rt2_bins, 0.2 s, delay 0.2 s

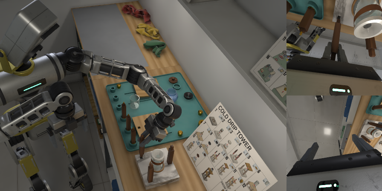R 403 4 361, 0 0 -100, 0 100 0, 110. L 464 293 156, -23 -57 -79, 93 -37 0, 19. Base. Camera 1059 -234 1205, -54 48 -69, 63 77 4

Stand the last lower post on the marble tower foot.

0 128 128 128 128 128 128 0 129 128 126 128 128 128 254 128 128 128
